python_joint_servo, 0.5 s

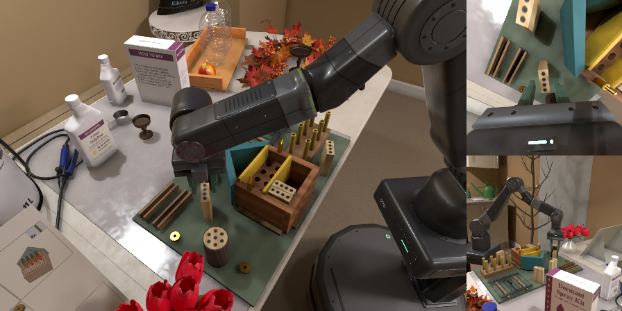R joints 0 48 64 0 67 90, 663 -62 124, 0 0 -100, -100 -1 0, 36. Torso joints 380. Camera 610 354 671, -3 -69 -73, -100 7 -2
arm.servo_j([-0.004, 0.845, 1.121, 0.001, 1.176, 1.568])
arm.gripper.move(0.036)
torso.move(0.380)

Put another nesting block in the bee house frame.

arm.servo_j([-0.006, 0.857, 1.136, 0.001, 1.148, 1.566])
arm.gripper.move(0.000)
